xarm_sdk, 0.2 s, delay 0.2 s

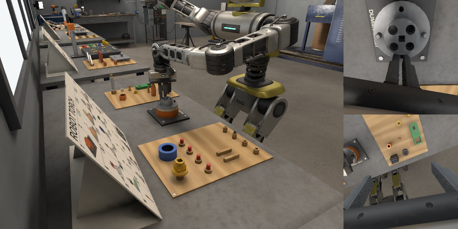R 367 -292 1141, 0 0 -100, -17 -99 0, 110. L 418 -46 851, 0 0 -100, 97 -24 0, 8. Base. Camera 814 836 1236, -40 -81 -44, -89 45 -2
right.set_servo_cartesian([367.5, -292.3, 1140.6, 179.8, 0.0, -9.8])
right.set_gripper_position(850)
left.set_servo_cartesian([418.5, -45.7, 851.0, 179.9, 0.1, 75.8])
left.set_gripper_position(58)
base.move(0.0, 0.0, 0.0)

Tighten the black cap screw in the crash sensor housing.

right.set_servo_cartesian([367.5, -292.0, 1140.5, 179.8, 0.0, -9.8])
left.set_servo_cartesian([417.0, -44.1, 851.0, 179.9, 0.2, 59.7])
left.set_gripper_position(135)
base.move(-0.1, 0.1, 0.0)
